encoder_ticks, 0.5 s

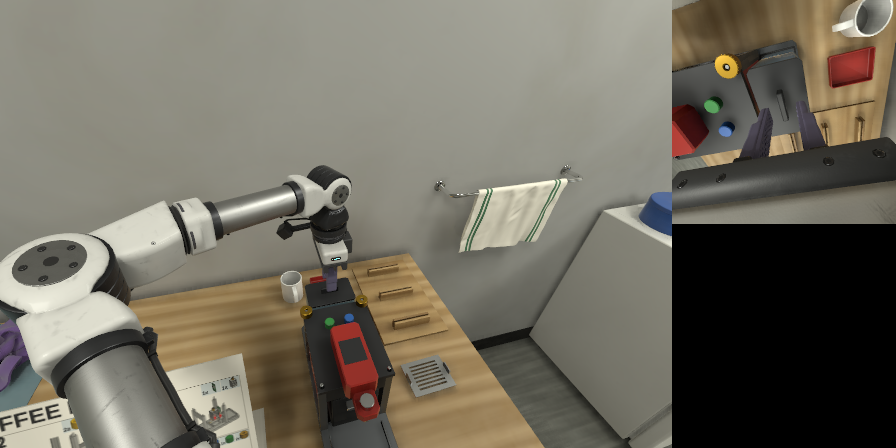R joints -40 107 90 105 74 86 24, 714 -115 212, 0 0 -100, 100 2 0, 30. Torso joints 670. Base. Camera 256 -20 680, 80 -19 -57, -23 -97 0
1593,3260,3073,3243,2894,3023,2325,30,670,0,0,2048

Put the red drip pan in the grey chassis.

1836,3246,3198,2915,2956,3116,2439,30,670,0,0,2048
